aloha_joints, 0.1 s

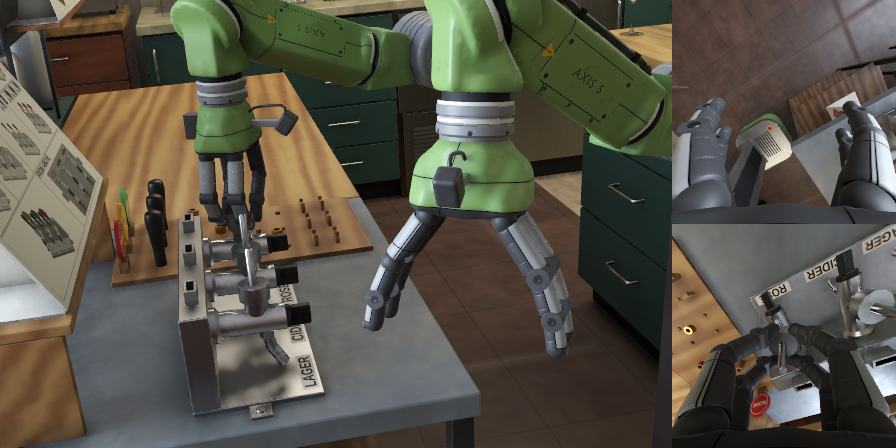R joints -15 29 17 67 120 147 69, 589 -57 124, 0 0 -100, 40 92 0, 8, tips 20 -12 145, 18 13 146, -18 7 144, -18 -5 143. L joints 21 -25 64 86 107 155 -123, 423 361 168, 11 16 -98, 84 -54 0, 126, tips 18 74 147, 18 -74 147, -18 -74 147, -18 74 147. Torso joints 806. Base. Camera 607 924 501, -13 -92 -38, -98 17 -7
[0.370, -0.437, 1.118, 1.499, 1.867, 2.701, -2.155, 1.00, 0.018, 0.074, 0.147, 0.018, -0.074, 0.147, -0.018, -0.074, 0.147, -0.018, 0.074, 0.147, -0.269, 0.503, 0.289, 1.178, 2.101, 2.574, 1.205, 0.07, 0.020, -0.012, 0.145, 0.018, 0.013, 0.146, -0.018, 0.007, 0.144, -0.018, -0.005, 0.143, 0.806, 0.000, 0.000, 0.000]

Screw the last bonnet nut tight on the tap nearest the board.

[0.372, -0.442, 1.119, 1.504, 1.868, 2.701, -2.156, 1.00, 0.018, 0.074, 0.147, 0.018, -0.074, 0.147, -0.018, -0.074, 0.147, -0.018, 0.074, 0.147, -0.267, 0.524, 0.236, 1.224, 2.065, 2.622, 1.619, 0.00, 0.018, 0.000, 0.139, 0.019, -0.006, 0.135, -0.017, -0.004, 0.138, -0.017, -0.004, 0.143, 0.806, 0.000, 0.000, 0.000]
